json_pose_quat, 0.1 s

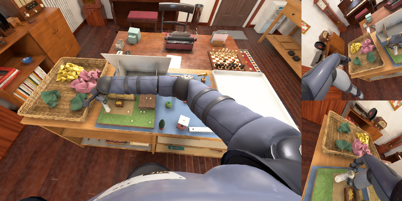R 540 178 146, 2 -2 -100, 73 69 0, 18, tips 15 29 124, 23 62 125, 6 62 125, -10 42 56, -22 41 51. L 398 463 464, 0 0 -100, -100 0 0, 96, tips 15 12 123, 21 -106 124, 4 -106 125, -13 -107 122, -28 -104 102. Base. Head -11 56. Camera 120 -14 708, 55 -11 -83, -20 -98 0
{"right": {"position": [0.540, 0.178, 0.146], "rotation": [0.012, 0.395, 0.919, -0.004], "gripper": 0.018, "thumb": [0.015, 0.029, 0.124], "index": [0.023, 0.062, 0.125], "middle": [0.006, 0.062, 0.125], "ring": [-0.010, 0.042, 0.056], "little": [-0.022, 0.041, 0.051]}, "left": {"position": [0.398, 0.463, 0.464], "rotation": [0.001, 0.707, -0.707, 0.000], "gripper": 0.096, "thumb": [0.015, 0.012, 0.123], "index": [0.021, -0.106, 0.124], "middle": [0.004, -0.106, 0.125], "ring": [-0.013, -0.107, 0.122], "little": [-0.028, -0.104, 0.102]}, "base": [0.000, 0.000, 0.000], "head": [-0.200, 0.979]}

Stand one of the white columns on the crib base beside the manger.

{"right": {"position": [0.540, 0.178, 0.144], "gripper": 0.003, "thumb": [0.015, 0.043, 0.120], "index": [0.022, 0.055, 0.123], "middle": [0.006, 0.056, 0.123], "ring": [-0.010, 0.043, 0.056], "little": [-0.021, 0.041, 0.051]}}
